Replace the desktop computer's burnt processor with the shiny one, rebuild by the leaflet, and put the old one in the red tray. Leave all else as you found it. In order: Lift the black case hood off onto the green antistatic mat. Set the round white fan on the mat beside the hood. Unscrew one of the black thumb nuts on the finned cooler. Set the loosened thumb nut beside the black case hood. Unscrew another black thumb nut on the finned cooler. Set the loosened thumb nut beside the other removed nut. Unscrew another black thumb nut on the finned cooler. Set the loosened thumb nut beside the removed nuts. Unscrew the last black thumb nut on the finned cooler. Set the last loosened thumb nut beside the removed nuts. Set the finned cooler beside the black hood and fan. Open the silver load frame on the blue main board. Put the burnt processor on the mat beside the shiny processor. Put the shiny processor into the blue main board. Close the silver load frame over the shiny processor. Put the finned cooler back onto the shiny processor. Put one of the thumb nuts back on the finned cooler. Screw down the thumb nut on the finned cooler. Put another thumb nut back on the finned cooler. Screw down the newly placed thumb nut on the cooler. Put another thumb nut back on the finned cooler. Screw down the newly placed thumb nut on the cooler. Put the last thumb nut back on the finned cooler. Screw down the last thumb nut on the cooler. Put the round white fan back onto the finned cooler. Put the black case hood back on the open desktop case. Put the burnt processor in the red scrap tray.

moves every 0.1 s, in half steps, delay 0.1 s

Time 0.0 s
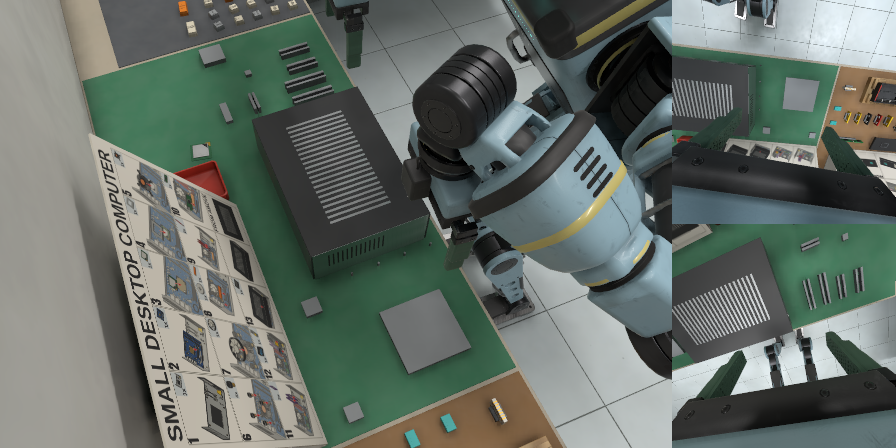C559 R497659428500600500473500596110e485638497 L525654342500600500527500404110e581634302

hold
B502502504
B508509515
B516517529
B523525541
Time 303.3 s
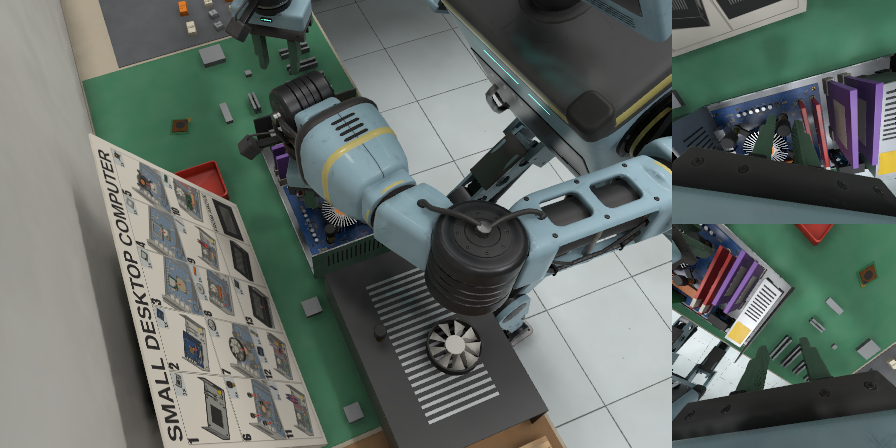C559 R471675430501600500403501526043e475627507 L485701382500600500489500599023e532639322

L501498501500380500500
L501498501500380500500e499488504
L500500500500378500500
L500500500500380500500
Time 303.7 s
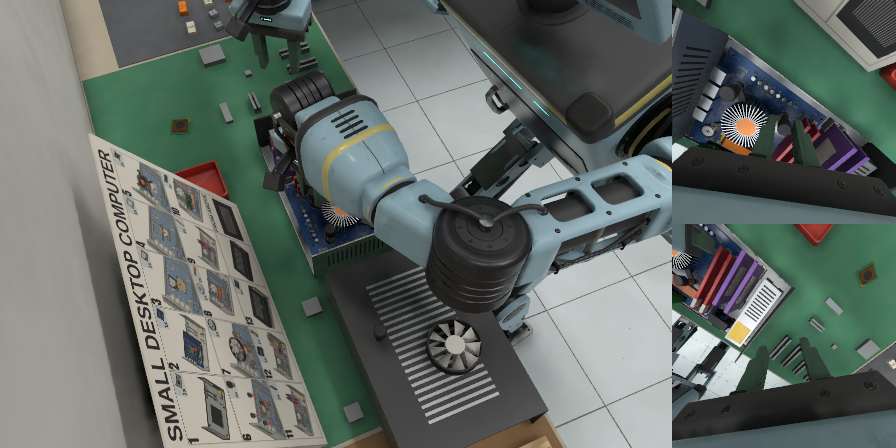C559 R471675430501600500403501526043e475627507 L485700382500600500415500553023e532637322

L500502500500380500500e500490503
L500500500500378500500
L500500500500380500500e499486504
L500502500501380499500
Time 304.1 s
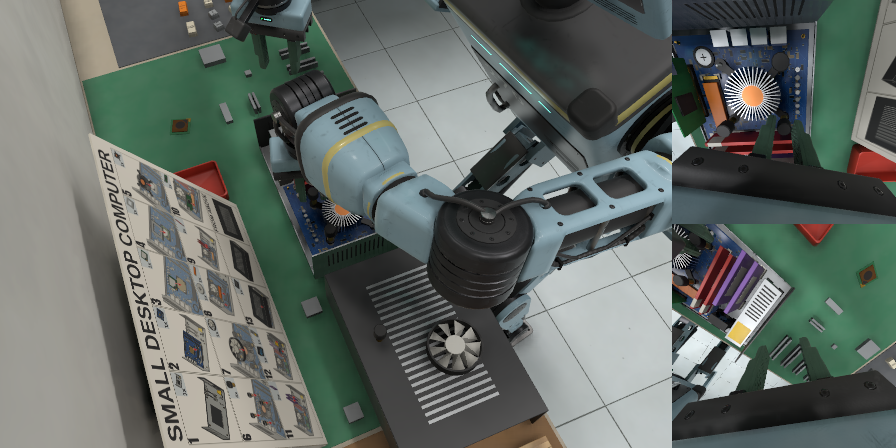C559 R471676430501600500403501526043e475627507 L485701382500600500405500468023e532635323

L499498499500380500500
L499498499500378500500e500484503
L500500500500380500500
L500498500500380500500e502482504
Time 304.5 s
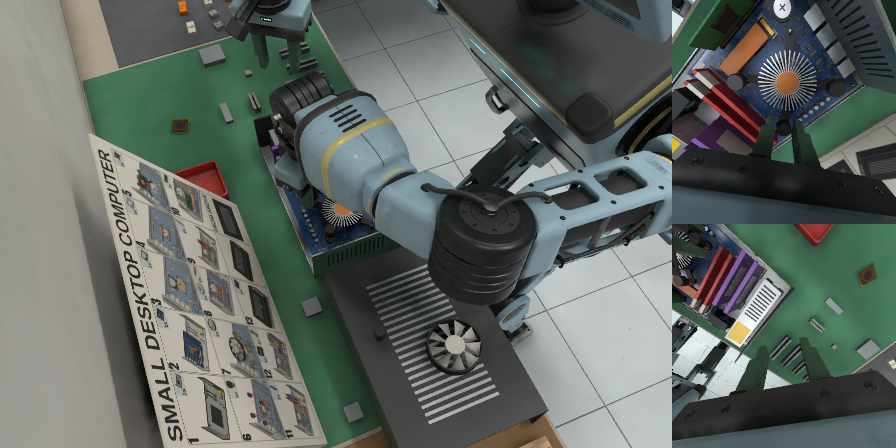C559 R471675430501600500403501526043e475627507 L485700382500600500465500406023e533633323

L500500500500378500500
L500500500500380500500e502484504
L500502500500380500500
L500500500500380500500e500480508
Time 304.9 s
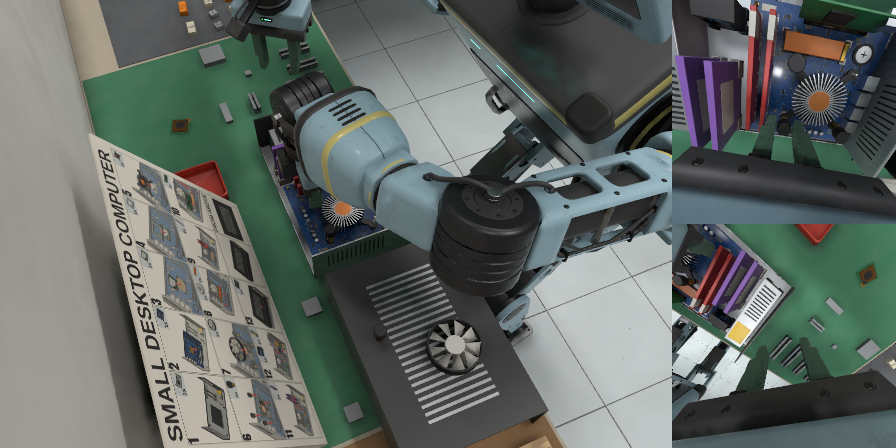C559 R471675430501600500403501526043e475627507 L485701382500600500552500414023e533630324

L500498500500380500500
L500500500500380500500
L500500500500380500500e503482506
L499500499500386500500
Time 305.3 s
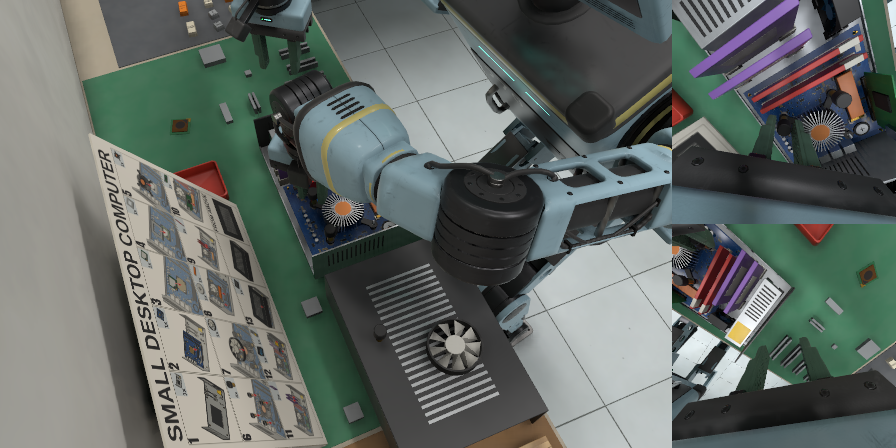C559 R471675430501600500403501526043e475627507 L485701382500600500599500486023e533626326

L500500500501428501500
L500500500500472500500
L500500500500496500500
L500500500
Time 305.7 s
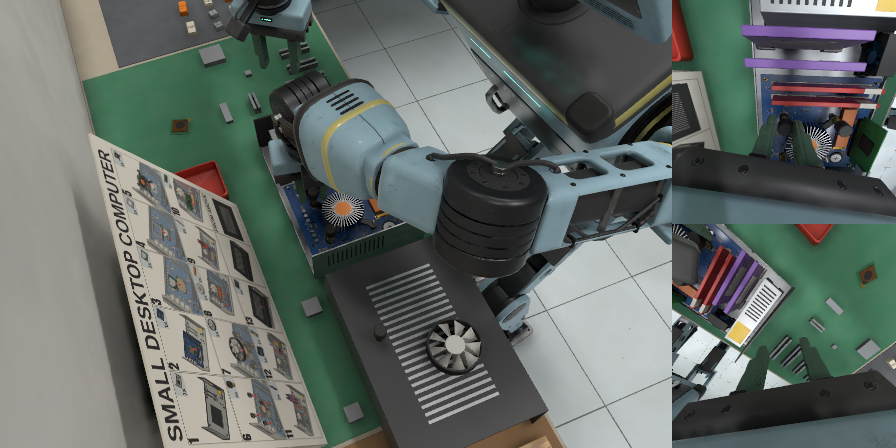C559 R471675430501600500403501526043e475627507 L484700382500600500598500519023e533625326

L500500500500504500491
L500500500500516500500e501494501
L500500500500536500500
L500500500500572500500
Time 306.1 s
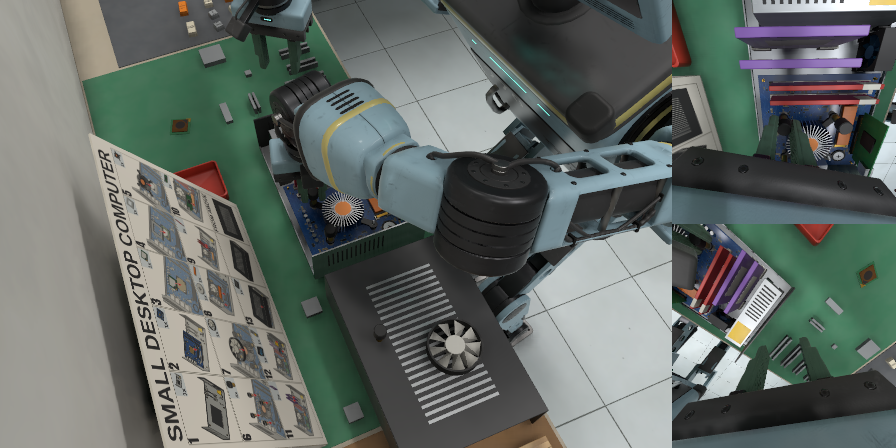C559 R471675430501600500403501526043e475627507 L485700382500600500600500506017e533624326

L500500500500604500500
L499500501500618500496e498520493
L499500501500620500500
L500500500500620500500e500512494
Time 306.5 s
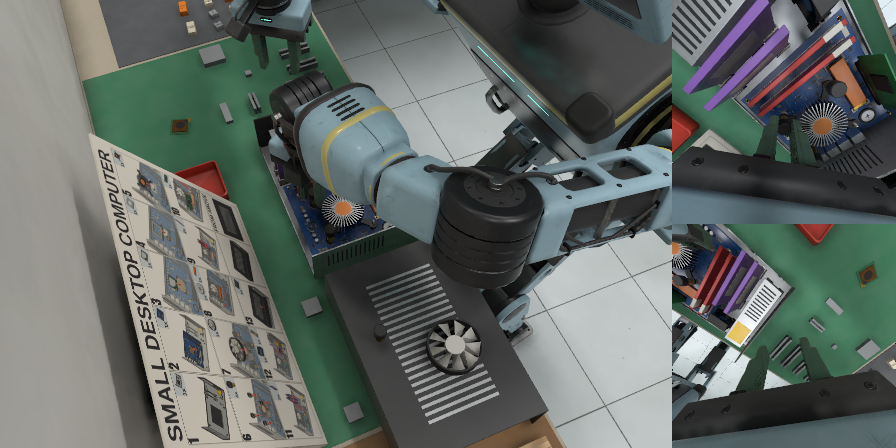C559 R471675430501600500403501526043e475627507 L485701382500600500572500431017e533629324

L500500500500620500500
L500500500500620500500
L500500500500622500500e500516494
L500502500500620500500
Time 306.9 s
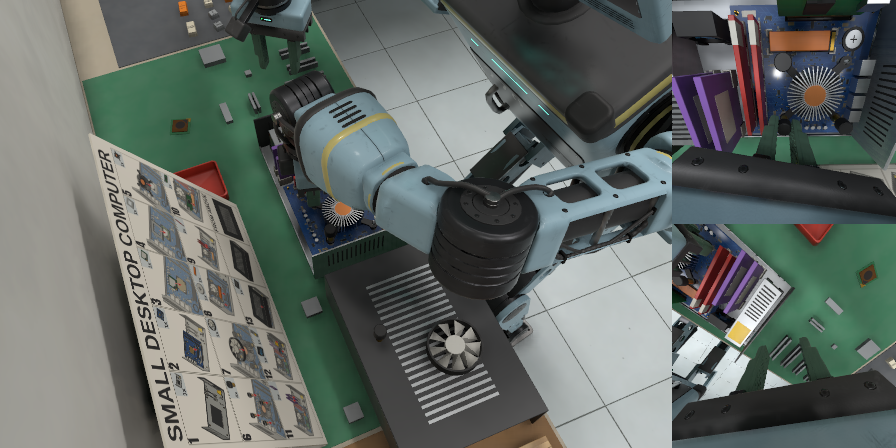C559 R471675430501600500403501526043e475627507 L485701382500600500492500400017e532632323

L500502500500622500500e499510499
L500502500500620500500
L501500499500620500500
L501500499500620500500e499510499
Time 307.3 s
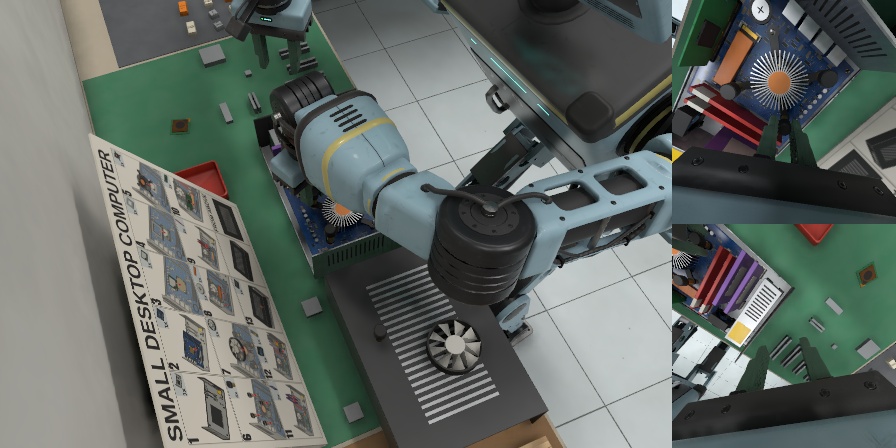C559 R471675430501600500403501526043e475627507 L485701382500600500417500444017e532635322

L501500499500622500500
L501500499500620500500
L501500499500620500500e500508497
L501500499500620500500
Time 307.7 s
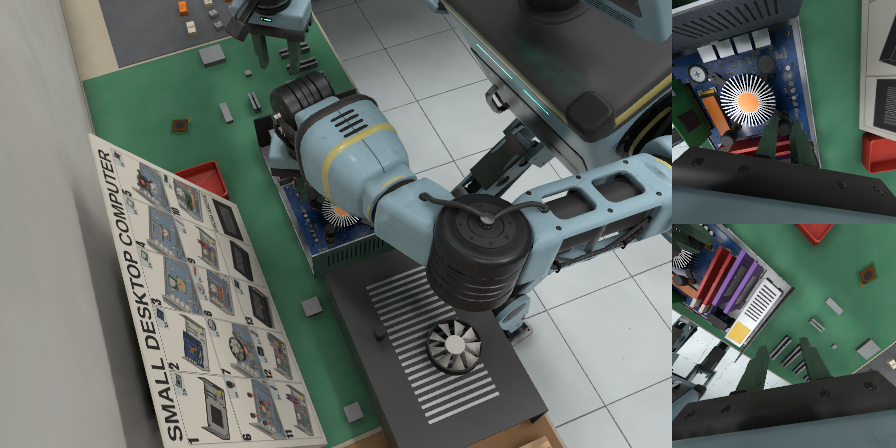C559 R471675430501600500403501526043e475627507 L485701382500600500405500530017e532637322

L499500499500620500500
L499500499500620500500e499506501
L499500499500620500500
L499500499500620500500e500502500
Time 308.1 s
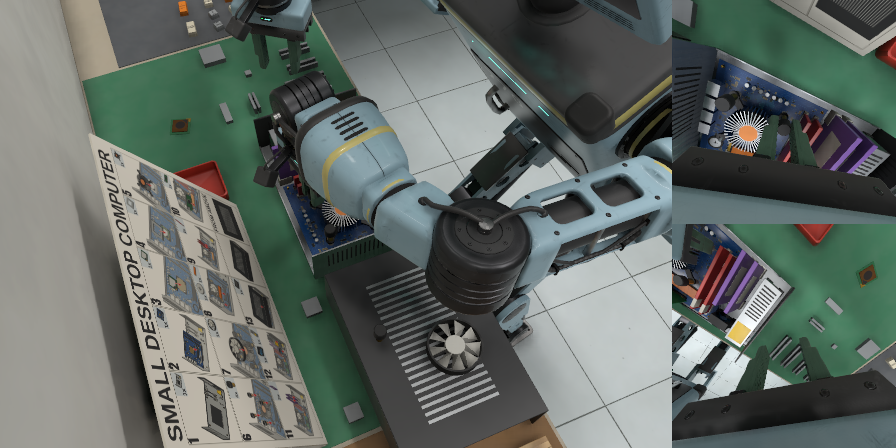C559 R471675430501600500403501526043e475627507 L485701382500600500463500593017e532639322

L499500499500622500500
L500500500500622500500
L500500500499614501500e499502501
L500500500500572500500
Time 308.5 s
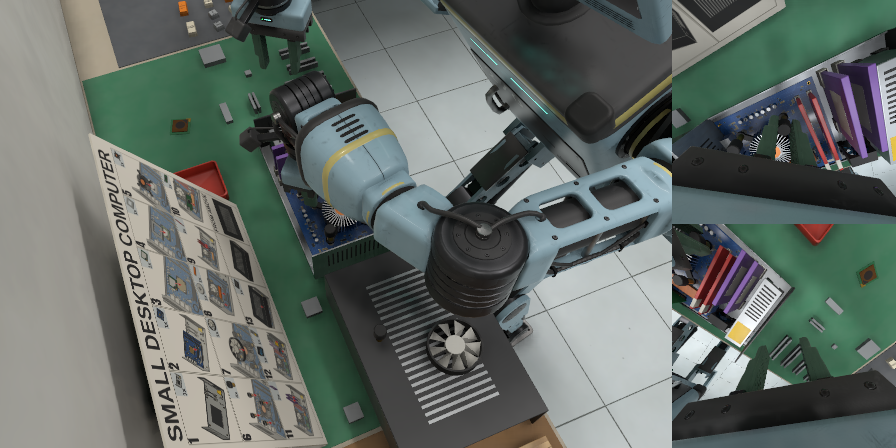C559 R471675430501600500403501526043e475627507 L485701382500600500548500588017e532641322

L500500500500526500500
hold
hold
L499500501500484500515
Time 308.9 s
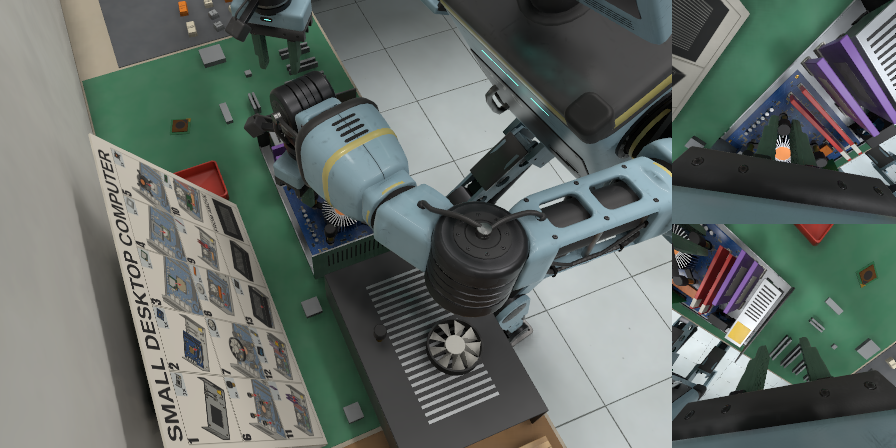C559 R471675430501600500403501526043e475627507 L485701382500600500558500582017e532640322

L499500501500462500506
L500500500500428500500
L500502500500398500500e501494499
L500502500500382500500
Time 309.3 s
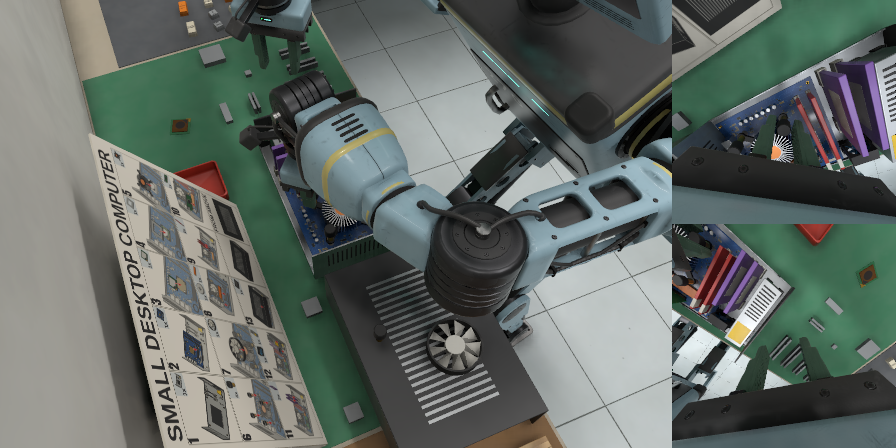C559 R471675430501600500403501526043e475628507 L485701382500600500512500599023e532640322

L500500500500378500500e499488504
L500498500500380500500
L500500500500380500500
L500502500500378500500e500496500
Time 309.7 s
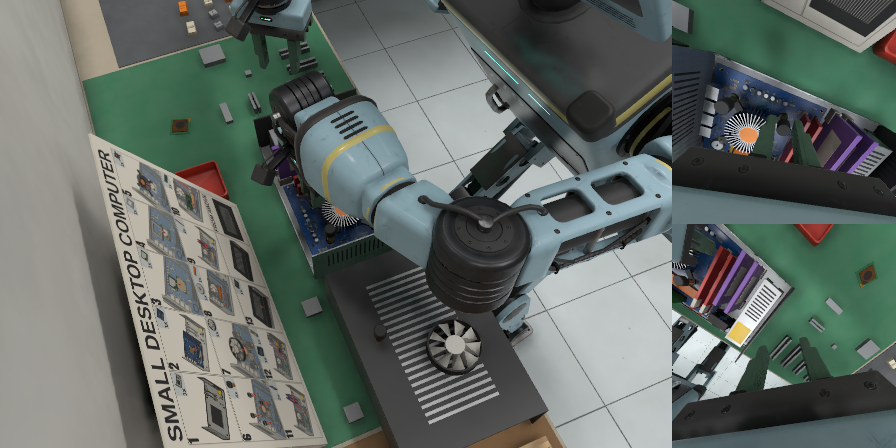C559 R471675430501600500403501526043e475627507 L485701382500600500430500571023e532639322

L500500500500380500500
L500500500500378500500e499486504
L500500500500380500500
L500500500500382500500
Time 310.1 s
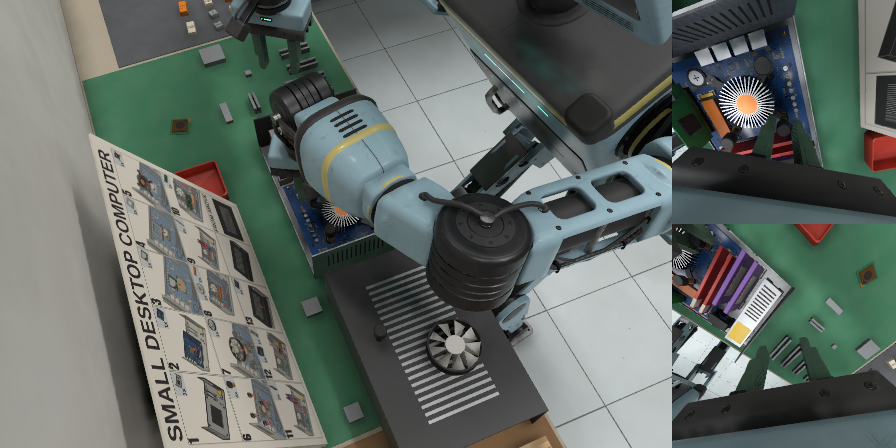C559 R471675430501600500403501526043e475628507 L484701382500600500401500490023e532636322

L501500501500384500500e499490504
L500500500500384500500
L500500500500382500500e503486500
L501500499501378499500
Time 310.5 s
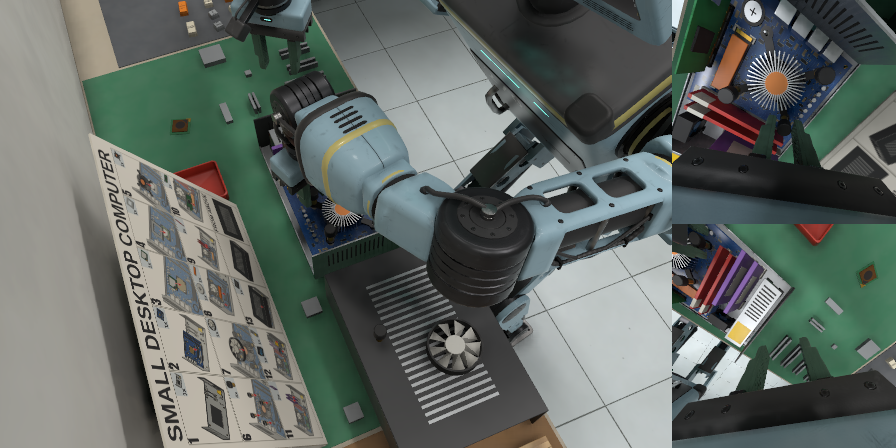C559 R471675430501600500403501526043e475627507 L485701382500600500444500417023e532634323

Re500500500 L500498500500380500500e503482503
L500500500500378500500
L500500500500380500500e500484506
L500500500500380500500
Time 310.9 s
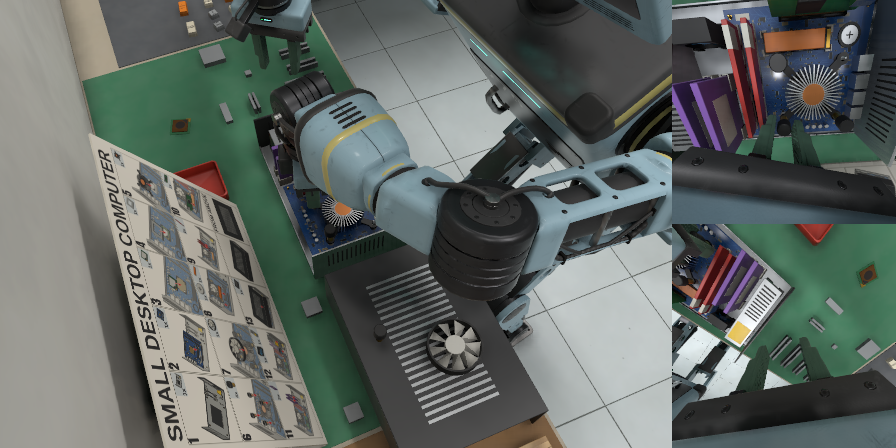C559 R471675430501600500403501526043e475627507 L485701382500600500530500405023e533631323

L500500500500380500500e503484503
L501500501501380501500
L500500500500380500500e502480507
L500500500500380500500
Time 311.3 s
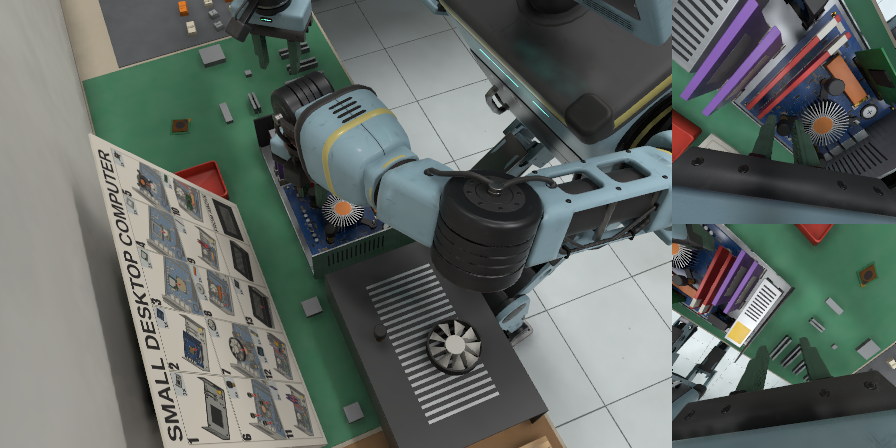C559 R471675430501600500403501526043e475627507 L485701382500600500593500463023e533628325

L499500501500386500500e502478510
L500500500500422500500
hold
hold
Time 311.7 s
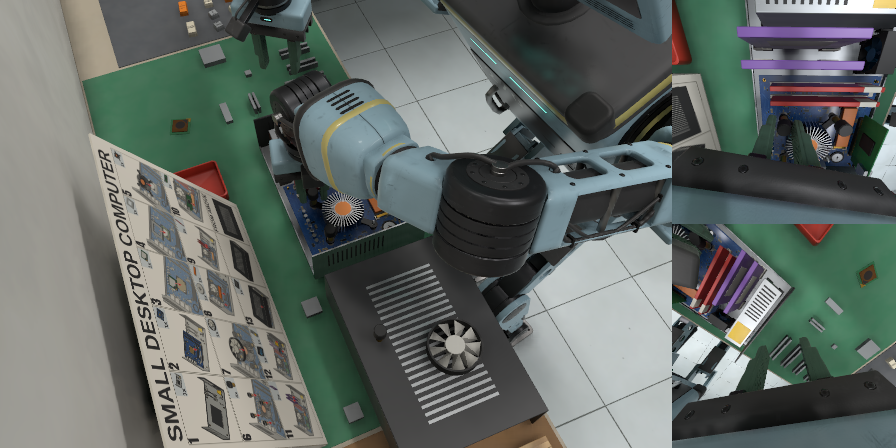C559 R471675430501600500403501526043e475627507 L485701382500600500598500518023e533625326

hold
L500500500500516500488
L500502500500538500500
L500502500500572500500
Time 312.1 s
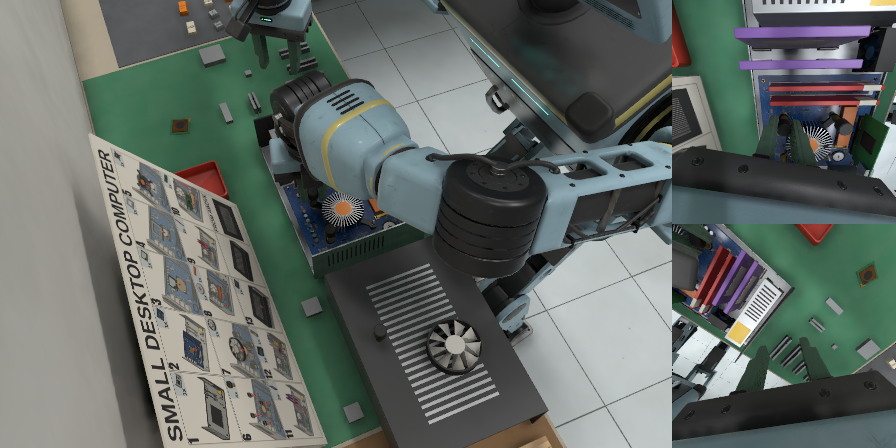C559 R471675430501600500403501526043e475627507 L485701382500600500600500510017e533625326

L500502500500602500500e498518493
L500500500500618500500
L500500500500622500500e500518492
L500500500500622500500
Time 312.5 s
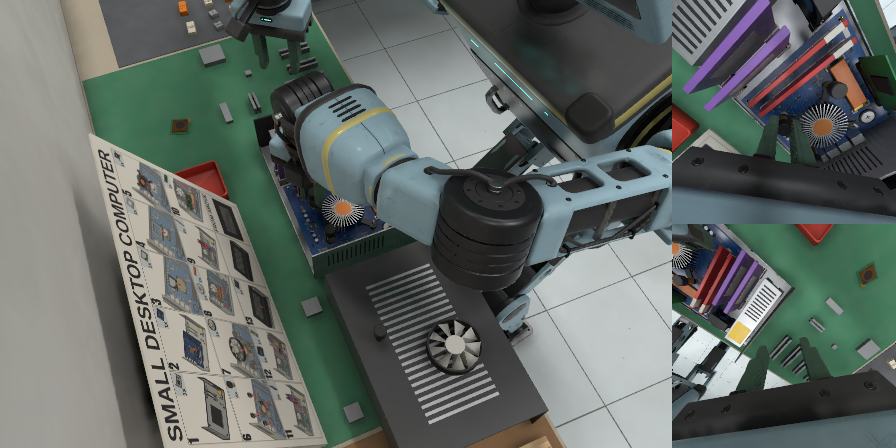C559 R471675430501600500403501526043e475627507 L485701382500600500572500431017e533629324

L500500500500620500500e500514494
L500500500500620500500
L500500500500620500500e498514496
L500500500500622500500
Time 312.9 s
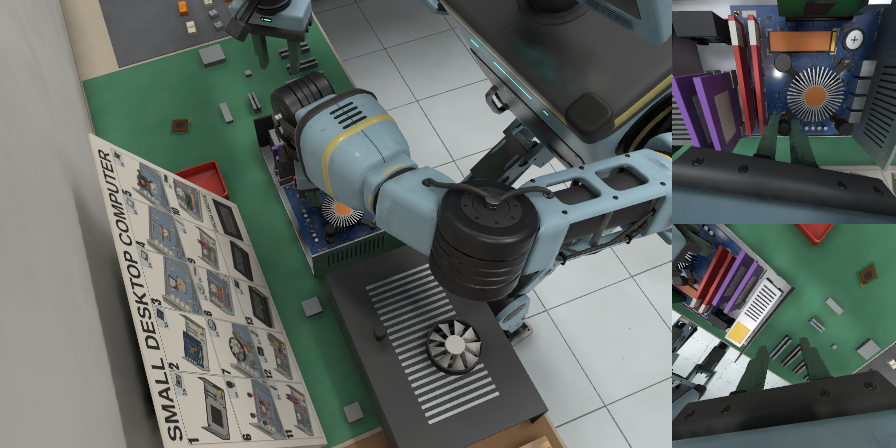C559 R471675430501600500403501526043e475627507 L485701382500600500491500400017e533633323

L500500500500620500500e499510499
L500500500500620500500
L500500500500620500500e499512499
L500500500500618500500
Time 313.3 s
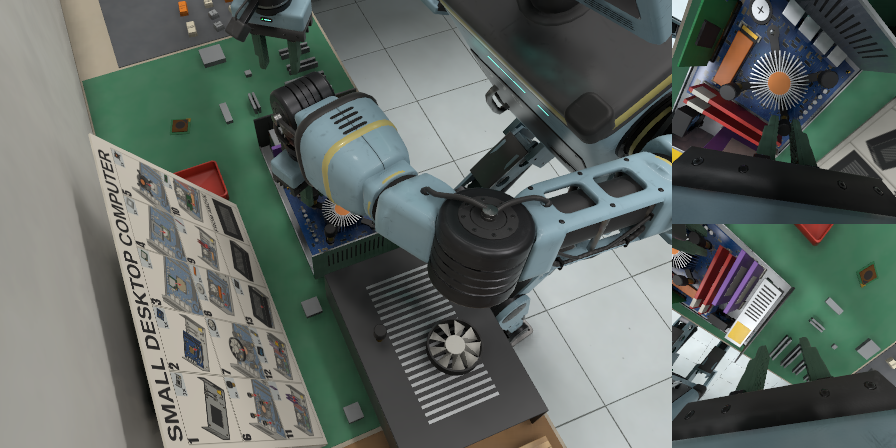C559 R471675430501600500403501526043e475627507 L485701382500600501417500444017e532636322

L500500500500618500500e499506501
L500500500500618500500
L500500500500618500500
L500500500500620500500e499510499
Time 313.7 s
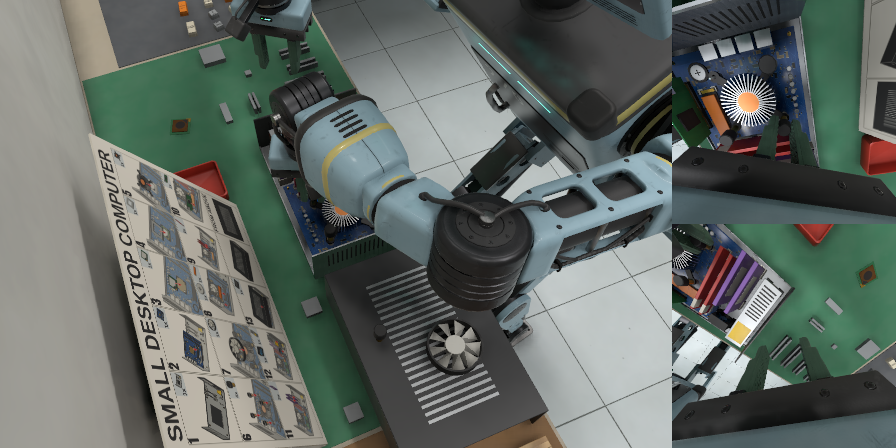C559 R471675430501600500403501526043e475627507 L485701382500600500404500527017e532638322

L500500500500622500500
L499500499500622500500e499504501
L499500499500622500500
L500500500500622500500
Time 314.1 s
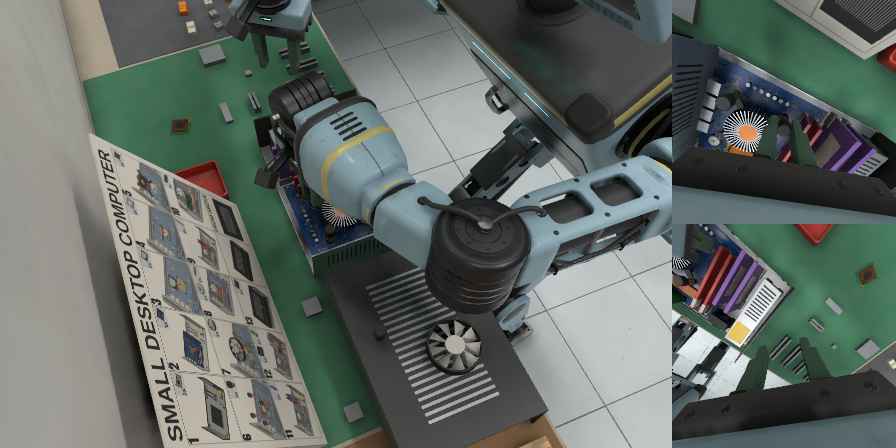C559 R471675430501600500403501526043e475627507 L484701382501600500451500587017e532639322

L501500501500622500500e499504501
L500500500500624500500
L500500500500616500500
L500500500500578500500
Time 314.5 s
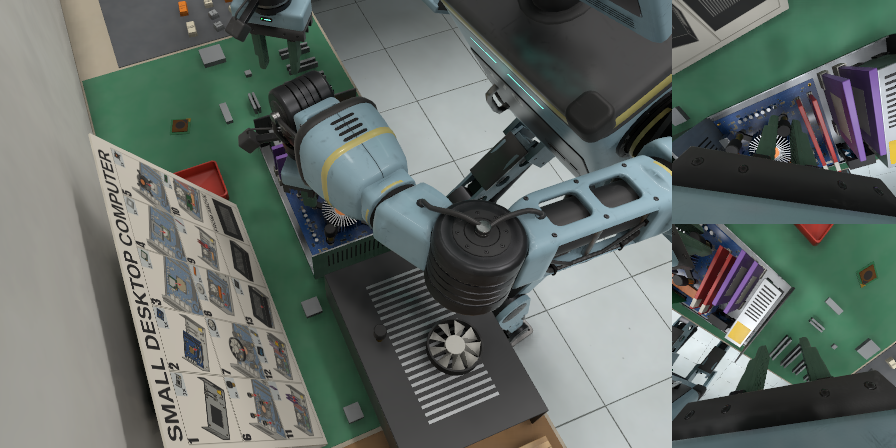C559 R471675430501600500403501526043e475627507 L484701382500600499546500589017e532641322

L500500500500532500500
hold
hold
hold
L500500500500500500515
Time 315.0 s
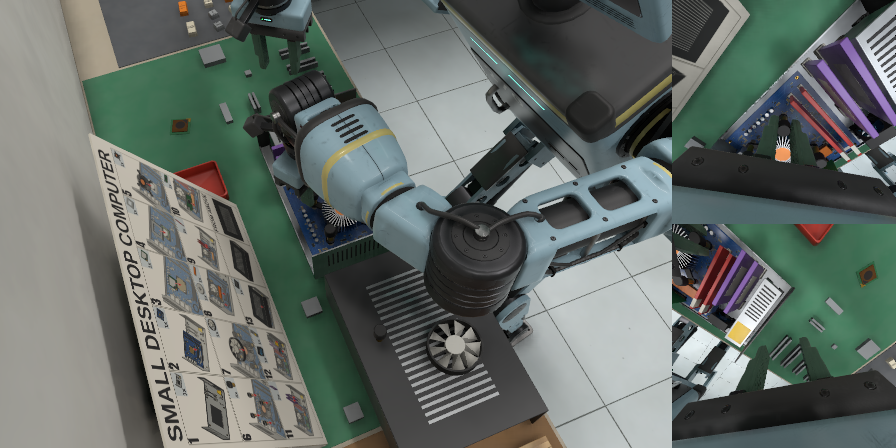C559 R471675430501600500403501526043e475627507 L484701382500600500557500582017e532641322

L500500500500500500509
hold
hold
L500490500500498500500
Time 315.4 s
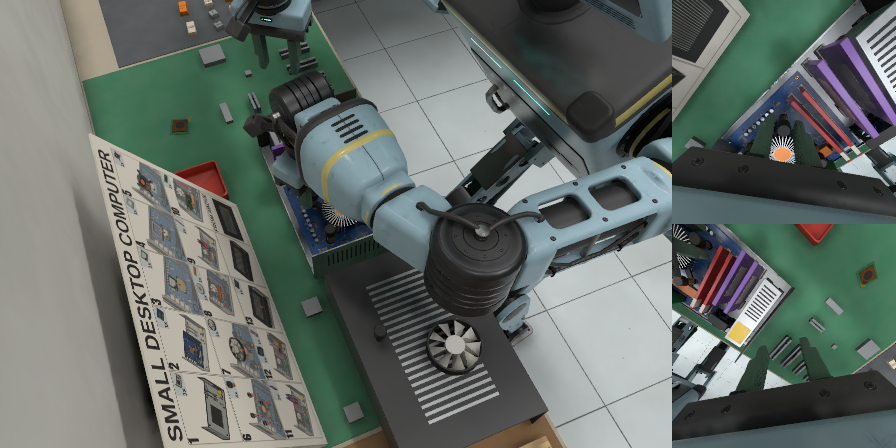C559 R471675430501600500403501526043e475627507 L484701382500600500557500582026e532641322

L500466500500492500500e501474501
L505450488500476500500
L515452465500450500500
L524464444500424500500
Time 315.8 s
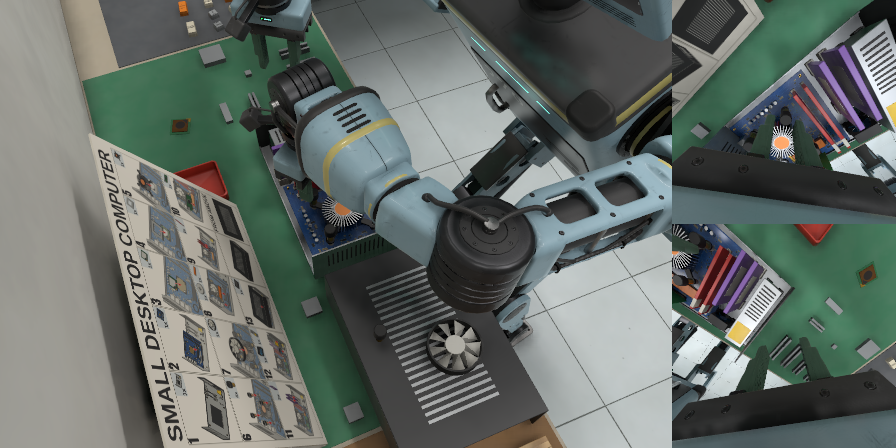C559 R471675430501600500403501526043e475627507 L486692379500600500541500591026e534636319

L529474426500406500500e538476437
L532480416500398500500e550476429
L535480408500394500500e557478428
L535478405500396500500e563478430
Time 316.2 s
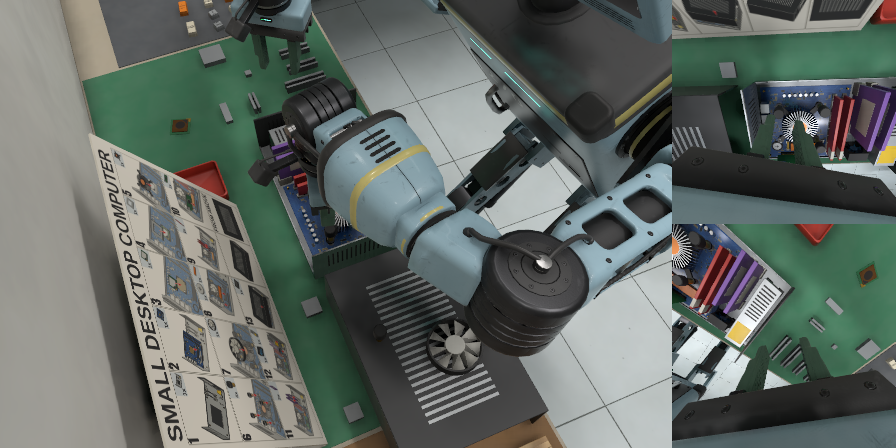C559 R471675430501600500403501526043e475627507 L492688364500600500478500598026e541632308

L536480403500396500500e565478437
L538482405499394499500e568486440
L538482405500394497500e572486444
L538484405501394499500e571488451
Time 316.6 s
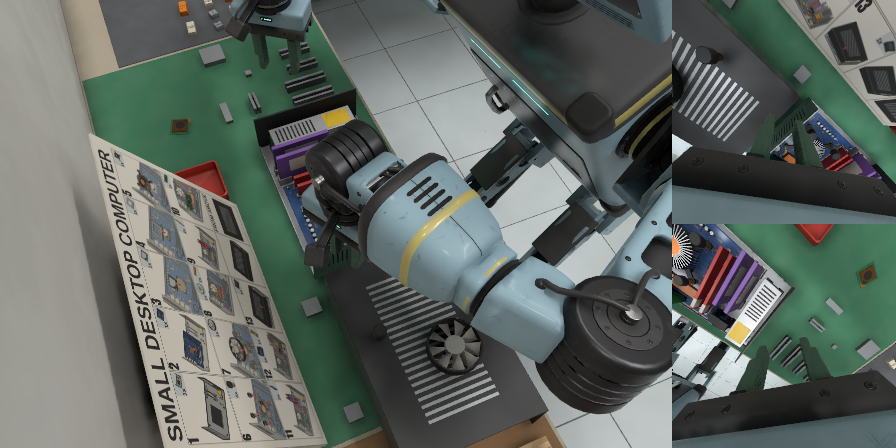C559 R471675430501600500403501526043e475627507 L501683341500600500411500546026e559628291

L538484405500394500500e577488454
L536484409499402499500e573490461
L531486420499416499500e561492471
L521490444499440499500
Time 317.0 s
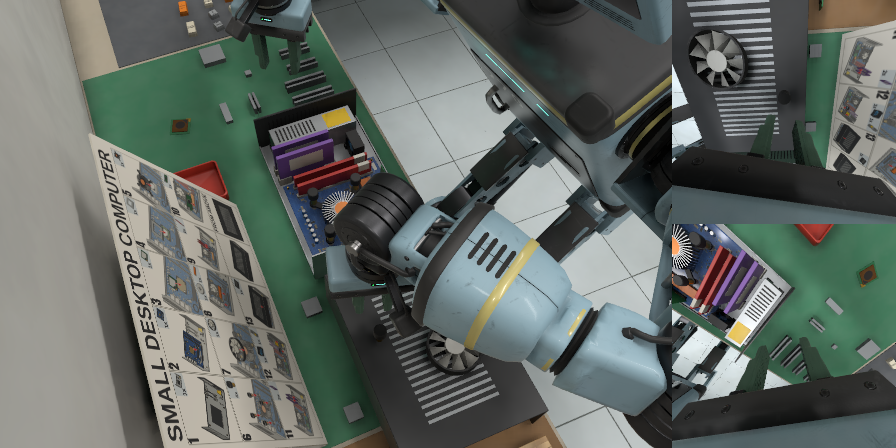C559 R471675430501600500403501526043e475627507 L508680322500600500403500476026e574626282

L511496473500470500500
hold
hold
L499500501
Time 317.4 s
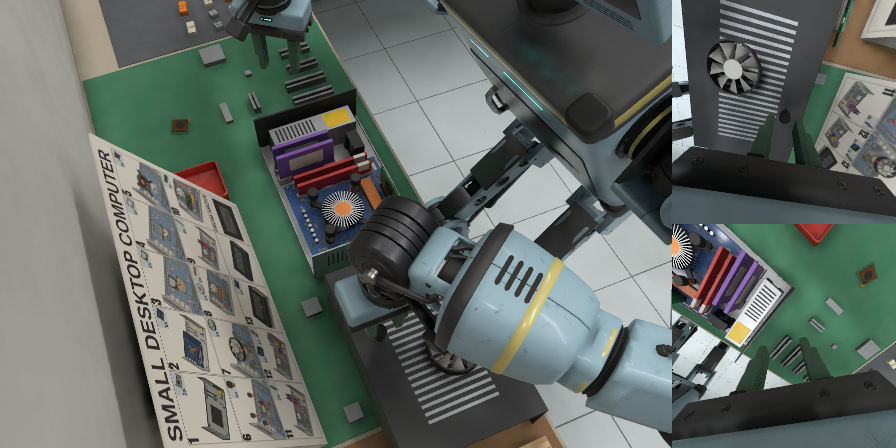C559 R471675430501600500403501526043e475627507 L510679318500600500407500463026e577626281

hold
L500502500500500500506
L499518501
L497536503500500500496
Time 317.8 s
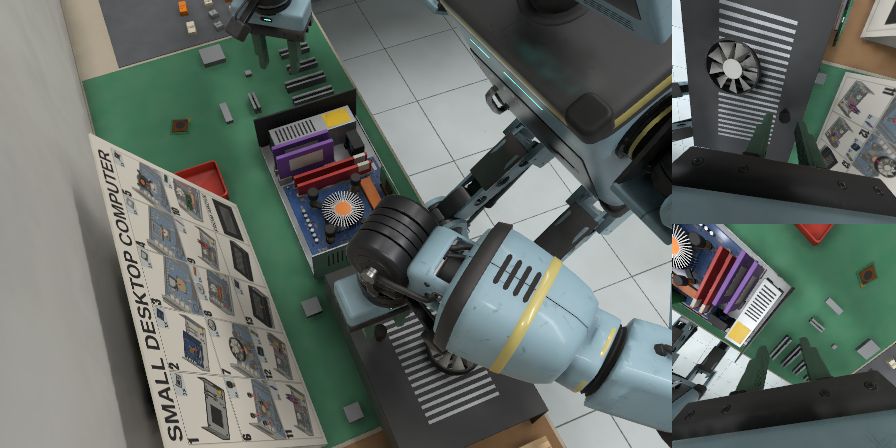C559 R471675430501600500403501526043e475627507 L509681318500600500407500463032e577626281

L497540503
L499532501
L500518500
hold
